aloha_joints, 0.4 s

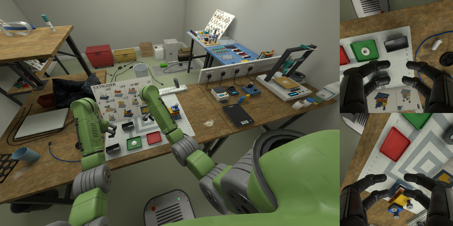R joints -18 9 51 56 110 151 95, 558 -76 147, 7 -10 -99, 80 61 -1, 32, tips 18 -26 131, 18 22 131, -18 22 131, -18 -22 131. L joints 5 2 58 54 117 151 11, 546 240 137, 1 0 -100, 20 98 0, 30, tips 18 26 131, 18 -20 131, -18 -20 131, -18 20 131. Torso joints 830. Base. Camera 108 -21 771, 60 -19 -78, -29 -96 0
[0.088, 0.034, 1.020, 0.944, 2.047, 2.634, 0.190, 0.24, 0.018, 0.026, 0.131, 0.018, -0.020, 0.131, -0.018, -0.020, 0.131, -0.018, 0.020, 0.131, -0.308, 0.160, 0.886, 0.978, 1.924, 2.631, 1.656, 0.25, 0.018, -0.026, 0.131, 0.018, 0.022, 0.131, -0.018, 0.022, 0.131, -0.018, -0.022, 0.131, 0.830, 0.000, 0.000, 0.000]

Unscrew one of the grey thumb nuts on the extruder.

[0.111, 0.007, 1.040, 0.949, 2.041, 2.641, 0.341, 0.14, 0.018, 0.021, 0.130, 0.018, -0.015, 0.129, -0.018, -0.015, 0.129, -0.018, 0.015, 0.129, -0.367, 0.397, 0.710, 0.877, 1.960, 2.562, 1.911, 0.19, 0.018, -0.022, 0.130, 0.018, 0.019, 0.130, -0.018, 0.019, 0.130, -0.018, -0.019, 0.130, 0.831, 0.000, 0.000, 0.000]
